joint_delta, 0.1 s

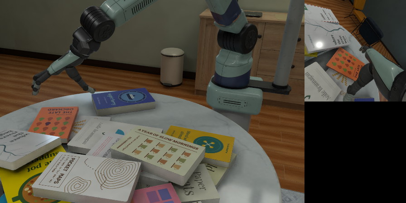R joints -59 42 -9 76 -23 33 47, 468 529 133, -1 0 -100, 92 39 -1, 96, tips 16 -37 107, 21 130 107, 4 131 108, -13 131 104, -31 124 85. Camera -39 1197 505, 29 -85 -44, -94 -33 1

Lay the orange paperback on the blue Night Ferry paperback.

R533561509445507482480500t500500500i500500500m500500500r500499500l500501499
